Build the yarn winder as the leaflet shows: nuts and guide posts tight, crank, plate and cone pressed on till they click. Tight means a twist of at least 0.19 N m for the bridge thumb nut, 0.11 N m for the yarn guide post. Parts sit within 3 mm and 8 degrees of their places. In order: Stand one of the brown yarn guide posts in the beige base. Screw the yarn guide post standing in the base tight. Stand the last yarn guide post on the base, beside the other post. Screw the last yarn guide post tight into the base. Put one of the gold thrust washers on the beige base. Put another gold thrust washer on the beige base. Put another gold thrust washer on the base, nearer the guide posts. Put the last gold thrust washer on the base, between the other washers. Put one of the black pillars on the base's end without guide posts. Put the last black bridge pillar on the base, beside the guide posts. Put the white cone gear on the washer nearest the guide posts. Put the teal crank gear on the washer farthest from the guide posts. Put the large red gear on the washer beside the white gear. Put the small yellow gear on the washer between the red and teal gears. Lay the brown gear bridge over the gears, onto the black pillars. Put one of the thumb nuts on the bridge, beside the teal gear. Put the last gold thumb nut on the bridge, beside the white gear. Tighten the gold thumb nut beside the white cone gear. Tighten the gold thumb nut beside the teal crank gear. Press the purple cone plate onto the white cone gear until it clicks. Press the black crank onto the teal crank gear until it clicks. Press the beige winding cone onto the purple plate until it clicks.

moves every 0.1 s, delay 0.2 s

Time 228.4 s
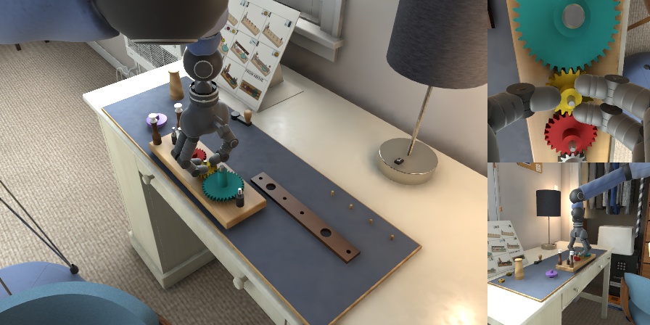C541 R478658426496600495416494446013t500480659i515515660m485516660e482521335

Rt500496500m500506500
Rt500498500m500503500
hold
Rt500501500
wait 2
R499490500
R500479499t500496500i500505500m500504500
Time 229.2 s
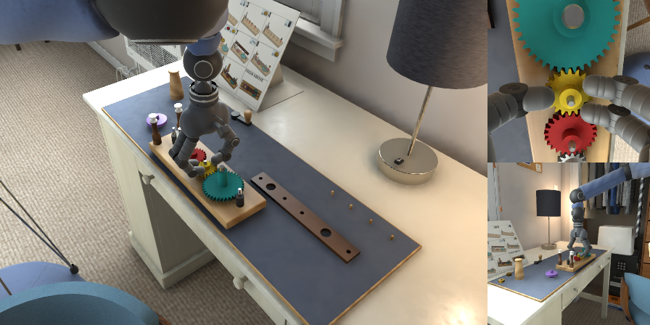C541 R478658426496600495416494446025t500475658i515522660m485523660e482521335

R505468497t500490500i500511500m500511500
R513463493m500510500e493481485
R527468486501499500500t500493501e491483481
R539479479501498499500t500497500e490489475
R546491475501498499500t500499500
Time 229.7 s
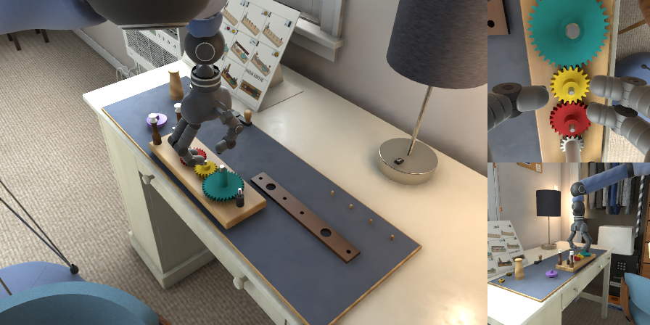C541 R482645424496600496416495446043t500467658i515532660m485532660e479513328

R547500474501497499500
R547507474501497498500
R545511475501497498500e497508488
R545512475501498498500e498507491
R545511475501498498500e499507494
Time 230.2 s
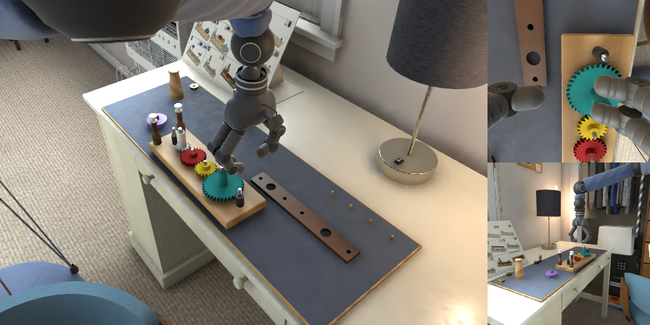C541 R505643411497600498419497442046t500465659i515533660m485533660e476514319

R541511477501498498500
R536510480
R525512486500499498500
R515513491500499498500
R506508496
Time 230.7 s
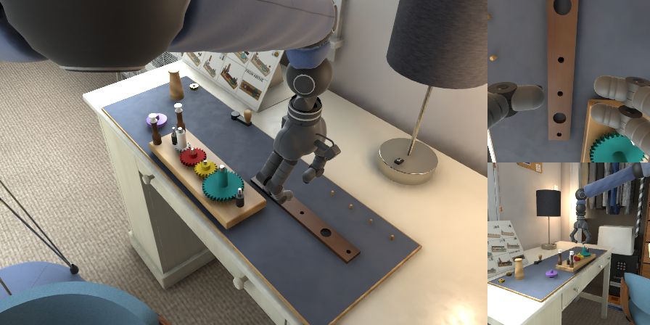C541 R530651398498600500421499439046t500465659i515533660m485533660e476518317

hold
hold
hold
R498510501e502515500
R498521500e503525500
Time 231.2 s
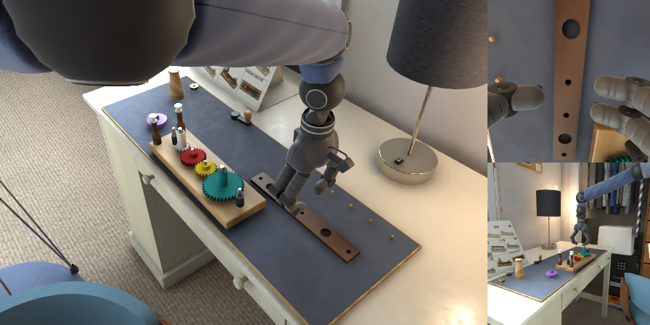C541 R533654396499600500421500438046t500465659i515533660m485533660e476519316

R498527499e503525501
R499524500
R498518501
R498511501
R498506501
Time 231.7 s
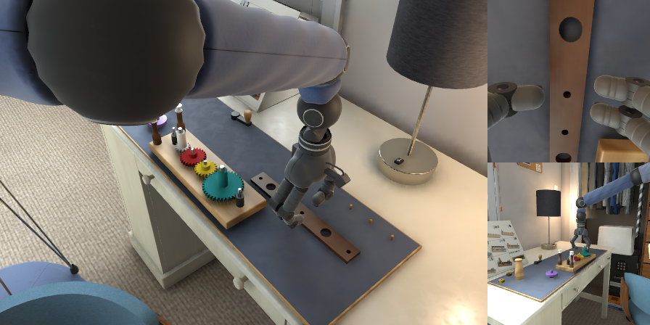C541 R533666396499600500421500438046t500465659i515533660m485533660e477529317

R499502500
R499500500
hold
Rt500503500i500496500m500496500
Rt500504500i500495500m500495500
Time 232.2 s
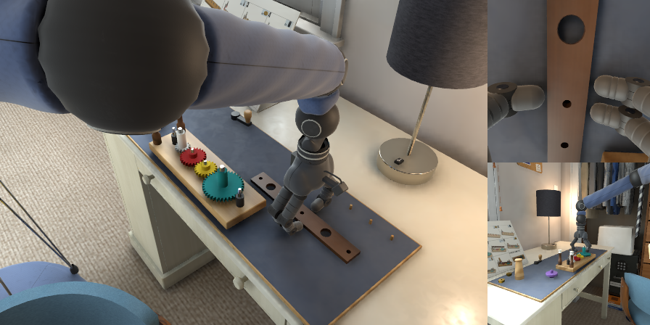C541 R533669396500600500421500438046t500465659i515533660m485533660e477530318

Rt500503500m500495500
Rt500505500i500495500m500495500
Rt500505500i500496500m500495500
Rt500499500i500499500m500500499
Rt500503498i500497499m500496498
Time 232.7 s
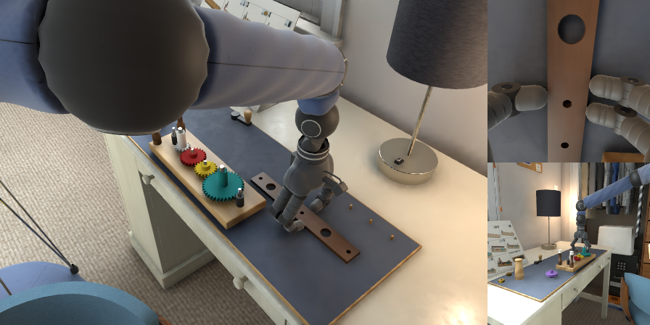C541 R533669396500600500421500438036t500470659i515528660m485528661e477530318

Rt500508496i500494497m500493497
Rt500512494i500491496m500490496
R499498501t500511496
R499497500t500512495i500491497m500490496
Rt500512496m500490497
Rt500512495
R499498501i500491497
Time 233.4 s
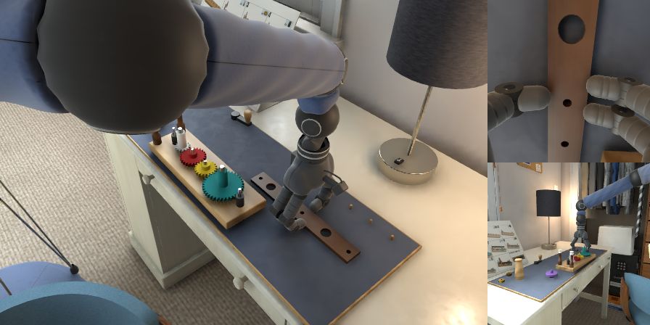C541 R533668396500600500421500438032t500471658i515526659m485526659e477530317

R499497501
R499494500
R499490500
R499484500
R498481500
R498487500
